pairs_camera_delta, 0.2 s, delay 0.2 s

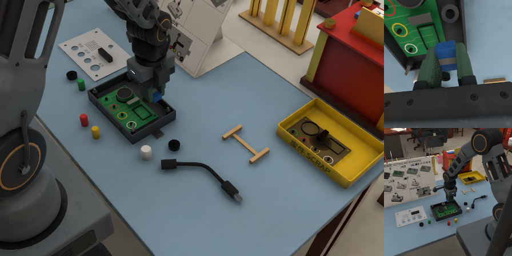R -93 -87 1020, -3 65 76, 76 -47 44, 23. Base. Camera 787, 4 -66 -75

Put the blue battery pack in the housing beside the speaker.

position x=-27 y=+20 z=+1 rotation rx=-0.1 ry=-0.3 rz=+0.1 grip=-22 | base forward=+0 left=+0 turn_left=+0.0
